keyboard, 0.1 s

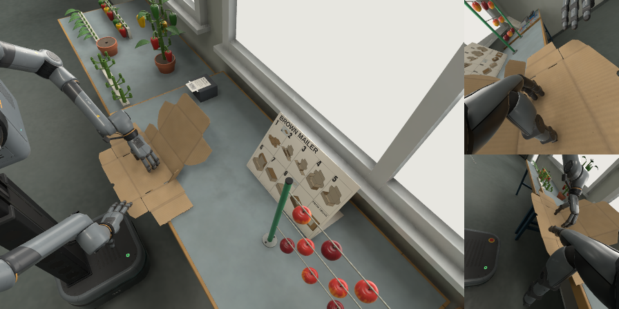R -416 1053 433, 1 100 2, 1 -2 100, 96, tips 17 -13 122, 33 143 97, 6 153 101, -22 144 97. L -375 1077 757, 1 100 -1, -77 2 64, 76, tips 17 2 123, 27 -90 125, 6 -92 124, -17 -93 121. Base. Camera 1895, 1 80 60, 100 -2 0

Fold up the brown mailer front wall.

R> a16 f6 s2 i1 e1 L> x15
